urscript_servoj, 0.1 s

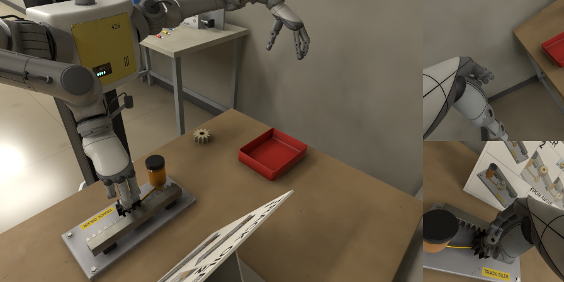R joints 109 81 -112 115 -112 60 -96, 576 -325 79, -2 -1 -100, 94 -34 -1, 18, tips 16 34 134, 25 67 135, 6 69 135, -11 47 60. L joints 58 85 -37 123 74 -80 54, 607 364 211, 0 0 -100, -100 0 0, 104, tips 9 10 133, 25 -112 135, 7 -113 135, -11 -113 131. Torso joints 621. Base. Camera 967 -545 542, -47 64 -61, 80 60 1
servoj([1.9023, 1.4179, -1.9580, 2.0133, -1.9542, 1.0455, -1.6820]) # right
rq_move(211) # right
set_thumb([0.016, 0.034, 0.134]) # right
set_index([0.025, 0.067, 0.135]) # right
set_middle([0.006, 0.069, 0.135]) # right
set_ring([-0.011, 0.047, 0.060]) # right
servoj([1.0141, 1.4751, -0.6385, 2.1519, 1.2892, -1.3982, 0.9425]) # left
rq_move(0) # left
set_thumb([0.009, 0.010, 0.133]) # left
set_index([0.025, -0.112, 0.135]) # left
set_middle([0.007, -0.113, 0.135]) # left
set_ring([-0.011, -0.113, 0.131]) # left
set_torso([0.621])
set_base([0.000, 0.000, 0.0000])

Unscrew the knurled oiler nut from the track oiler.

servoj([1.8789, 1.5317, -1.9939, 1.9661, -1.7885, 0.7189, -2.2853]) # right
rq_move(248) # right
set_thumb([0.016, 0.061, 0.124]) # right
set_index([0.024, 0.055, 0.131]) # right
set_middle([0.006, 0.054, 0.129]) # right
set_ring([-0.011, 0.046, 0.061]) # right
set_base([0.000, 0.000, 0.0004])
